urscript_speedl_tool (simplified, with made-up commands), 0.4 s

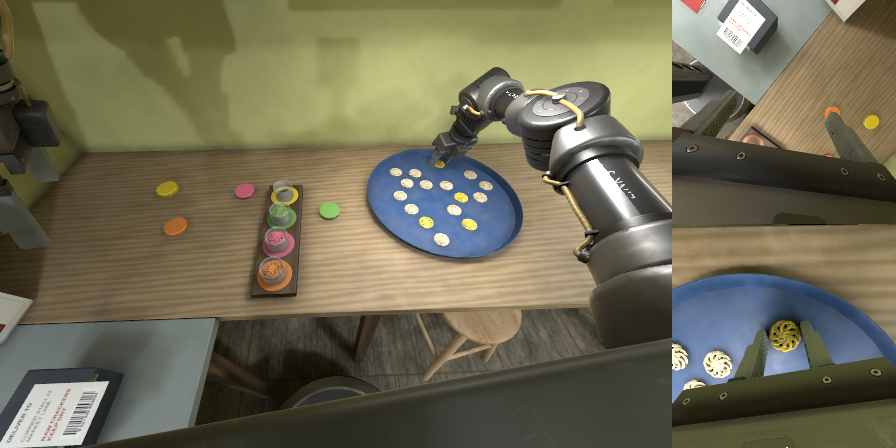R 340 525 681, -8 95 30, 96 0 28, 41. L -352 219 208, -26 95 -15, -50 0 87, 110. Base. Head -9 52. Camera 546, 0 78 62, 100 0 0

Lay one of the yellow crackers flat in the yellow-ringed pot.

right: speedl(in_tool([0.007, -0.005, -0.023, 0.00, 0.00, 0.00]), a=5)
right: rq_move(170)
left: speedl(in_tool([0.000, 0.000, 0.000, 0.00, 0.00, 0.00]), a=5)
left: rq_move(0)
set_base([0.000, 0.000, 0.000])
set_head([0.00, 0.00])
